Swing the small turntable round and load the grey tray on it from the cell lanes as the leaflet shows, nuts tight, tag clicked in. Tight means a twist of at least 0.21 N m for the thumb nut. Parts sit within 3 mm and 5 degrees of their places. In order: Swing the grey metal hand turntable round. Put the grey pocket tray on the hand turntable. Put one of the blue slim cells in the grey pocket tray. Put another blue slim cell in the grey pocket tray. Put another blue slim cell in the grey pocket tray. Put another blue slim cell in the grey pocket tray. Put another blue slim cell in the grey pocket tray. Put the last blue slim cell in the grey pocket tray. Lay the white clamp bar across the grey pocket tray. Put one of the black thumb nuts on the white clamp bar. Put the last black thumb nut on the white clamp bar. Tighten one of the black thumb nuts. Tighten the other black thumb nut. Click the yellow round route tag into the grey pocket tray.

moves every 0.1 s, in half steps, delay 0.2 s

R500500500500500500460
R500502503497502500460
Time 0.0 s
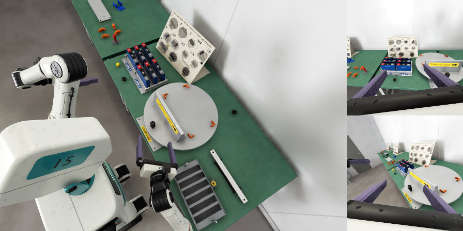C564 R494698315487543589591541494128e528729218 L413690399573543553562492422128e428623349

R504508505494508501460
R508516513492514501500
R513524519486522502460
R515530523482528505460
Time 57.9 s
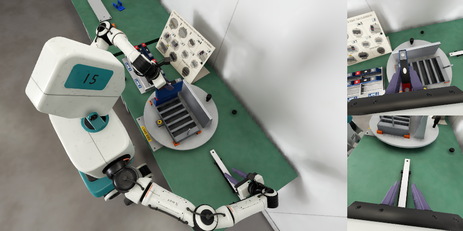C564 R593758291472582550587500549044e540690240 L512709390544586524547500412027e438665433

L501576496e509536504
L497564498498500499500e504532505
L497544498
L498524499
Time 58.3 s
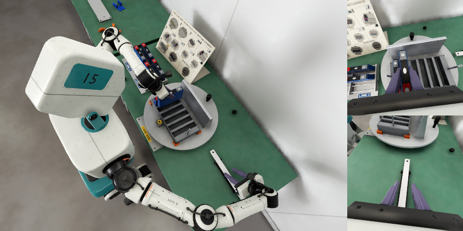C564 R593758291472582550587500549044e540691240 L513726388544586525549500413027e441672433

L498506499
hold
hold
hold
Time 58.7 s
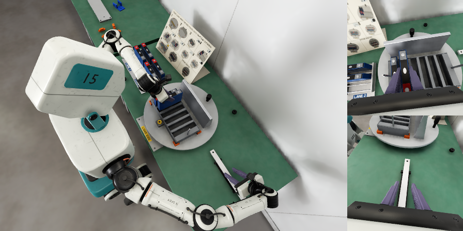C564 R593758291472582550587500549044e540691240 L513730388544587524549499413027e441674434

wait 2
L498506499
L497518498502500501500
L497522498
L498520499
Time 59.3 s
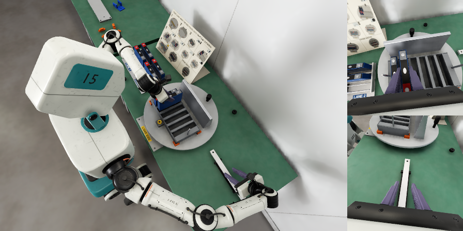C564 R593758291472582550587500549044e540691240 L513732388544587525549500413027e441675434

L498524499
L498528499
L498526499
L498520499
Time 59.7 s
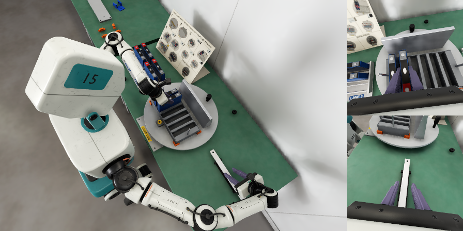C564 R593758291472582550587500549044e540691240 L513739388544587525549500413027e442679434

hold
L498498499
hold
hold
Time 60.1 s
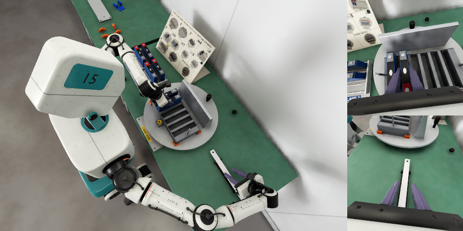C564 R593758291472582550587500549044e540691240 L513742388544587525549500413027e442681434

L500502500500500500510
L500502500500500500506
hold
hold
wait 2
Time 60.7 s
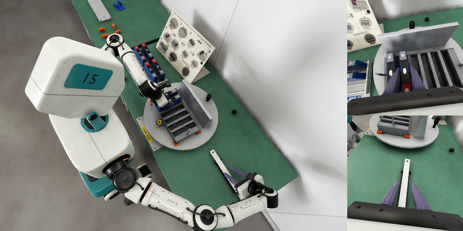C564 R593758291472582550587500549044e540691240 L513742388544586525549500413033e442681434

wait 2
L500486500
L499466502
L498442503500498500500
L496424509500496500500
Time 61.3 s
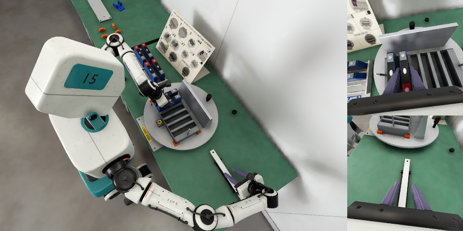C564 R593758291472582550587500549044e540691240 L513739388544587525549500413033e442679434

L489428522503490500500e484454501
L482442536503484500507
L474462555504478501500
L468482570506472499500
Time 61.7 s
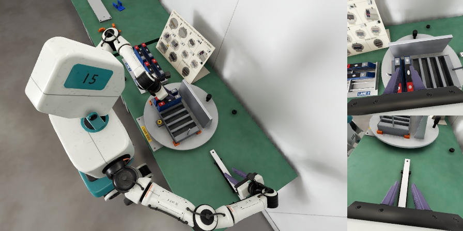C564 R593758291472582550587500549044e540691240 L511724393542586529555501417033e438671434

L463494579507466497500
L458502583507464497500
L457504585507464500500e461496517
L457504585507462500500e460478511
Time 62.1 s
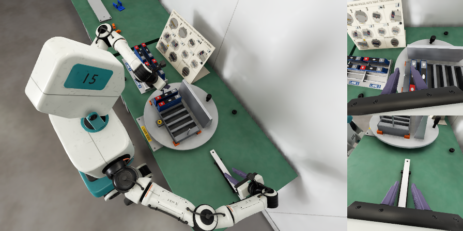C564 R593758291472582550587500549044e540691240 L503721409535584542573503432040e431670438

L457502585508462499500e460482511
L456504584507464497500e459494513
L456506584506464499500e463488508
L457508582508462499500e465486507
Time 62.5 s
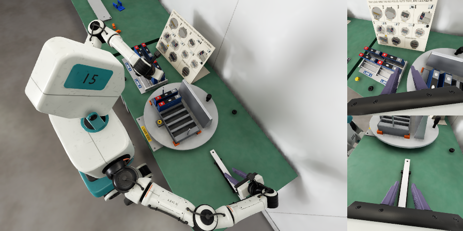C564 R593758291472582550587500549044e540691240 L493723428523581554589505455040e421667441

L457514582508464499500
L455520581506464499500
L454524583506462499500
L455528581508464499500
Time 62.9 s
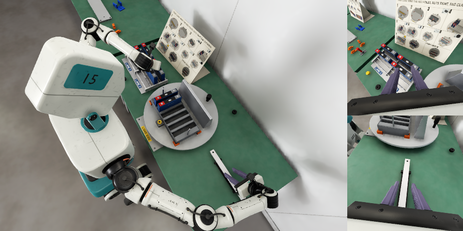C564 R593758291472582550587500549044e540691240 L483726446507578562598505482040e414668443

L455530581508464499500
L455530581508464499500
L456532579507464497500e487516505
L455532578507464497500e488510504
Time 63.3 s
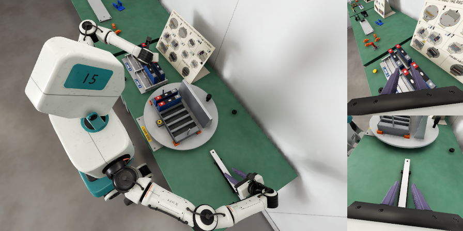C564 R593758291472582550587500549044e540691240 L474732464490575565599504510040e410673445

L455530578508464499500e495518504
L457530575508466499500e498520503
L464526565506470499500
L470520552504476498500
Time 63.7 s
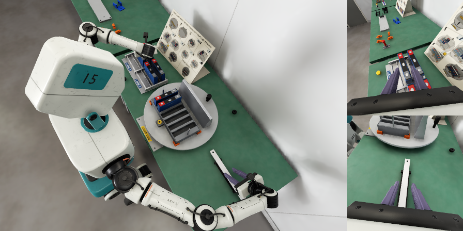C564 R593758291472582550587500549044e540691240 L464739481473572564593502537040e408676446

L479514537504484498500
L487508522503490500500
L494502508
L499500502
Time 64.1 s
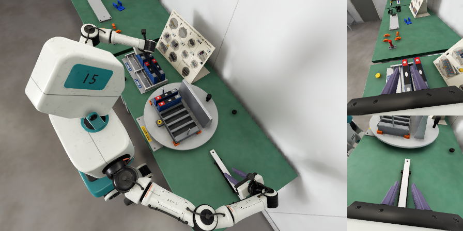C564 R593758291472582550587500549044e540691240 L459742490465571561587500549040e409679446

hold
hold
hold
L501514498
L503530500
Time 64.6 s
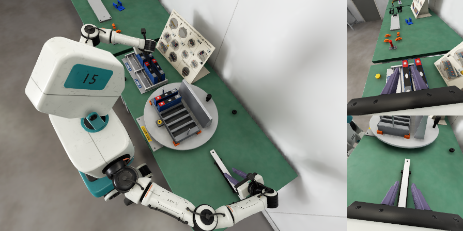C564 R593758291472582550587500549044e540691240 L458742490465571561587500549040e409679446

L503540500
L503542500
L501538498
L500528500
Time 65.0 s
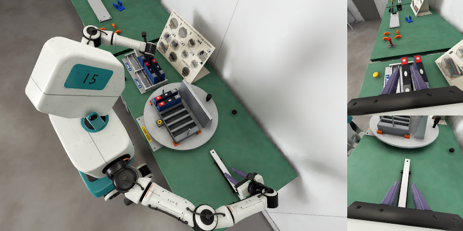C564 R593758291472582550587500549044e540691240 L459750490465571561587501550040e410682446

L500514500
hold
hold
L500500500501500498460
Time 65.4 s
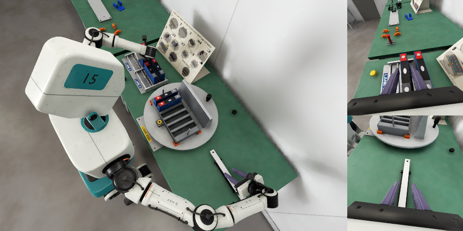C564 R593758291472582550587500549044e540691240 L459754490465571561587500549040e411684446

hold
hold
hold
hold
hold
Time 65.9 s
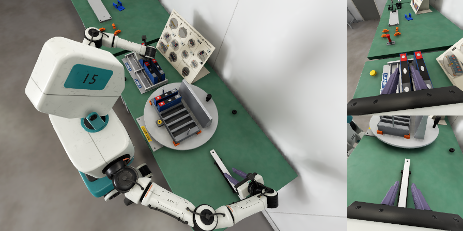C564 R593758291472582550587500549044e540691240 L459754490465571562587499549027e411684446

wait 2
L500486500
L500468500
L502434501
L501408498e490460497
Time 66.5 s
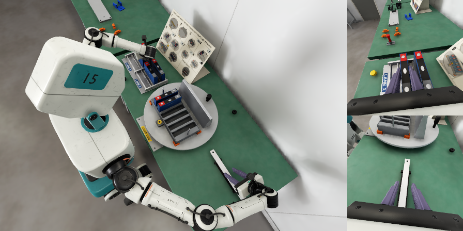C564 R593758291472582550587500549044e540691240 L459752490465571561587500549027e410683446

L502392497e491454496
L503392492502502501500e492456494
L510402483502508501500e493456493
L516416470502512501500e497454490
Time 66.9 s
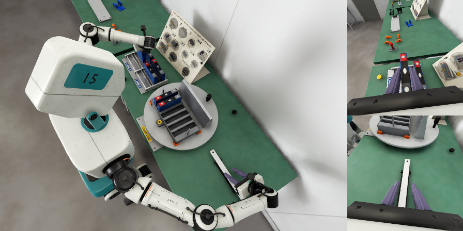C564 R593758291472582550587500549044e540691240 L459731489466571561587500549027e408674446

L526430457502518501500e498454489
L533444443502524501500e500450486
L541456428500530500500e503454485
L546464417501534498500e508452481
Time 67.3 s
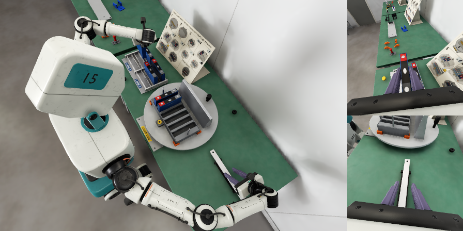C564 R593758291472582550587500549044e540691240 L464717481474571566593500536027e407664443

L548468414500534500500e511456481
L548468414500534500500e517468483
L550468413500536500500e517464480
L550468413500536500500e518454474
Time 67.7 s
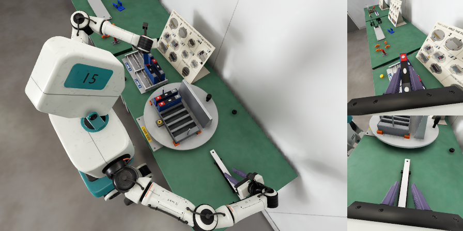C564 R593758291472582550587500549044e540691240 L475710463492571570599500511027e409656440

L550468413500536500500e520460475
L550470413501536498500e523470477
L550474413501536498500e525476478
L548478411500536500500e529480479
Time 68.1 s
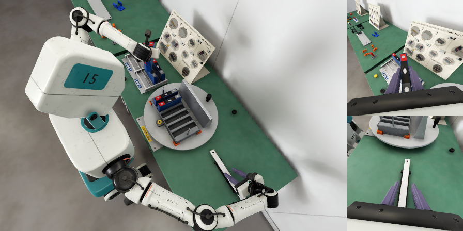C564 R593758291472582550587500549044e540691240 L485704444512571570599500484027e413648435

L549484410500536500500e532482479
L549490410501536498500e533484477
L549494410501536498500e535488478
L546494410500536500500e535490478
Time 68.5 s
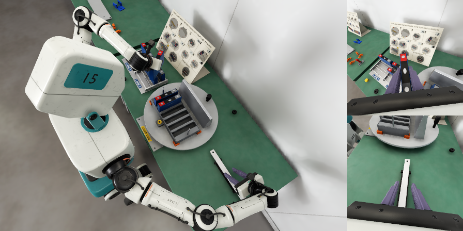C564 R593758291472582550587500549044e540691240 L496702424530571564591500458027e420644430

L546494410500536500500e536490477
L547496409501536498500e535492475
L547496409501536498500
L545498409500534500500
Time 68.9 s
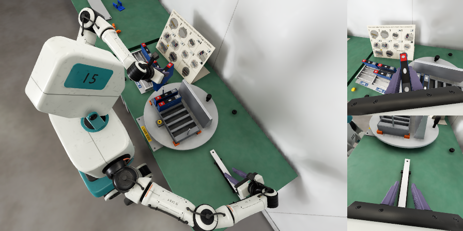C564 R593758291472582550587500549044e540691240 L506701405546570554576500435027e428642425

L541502414498532499500
L538510422500530500500
L529526438501526498500
L521546453500520497500
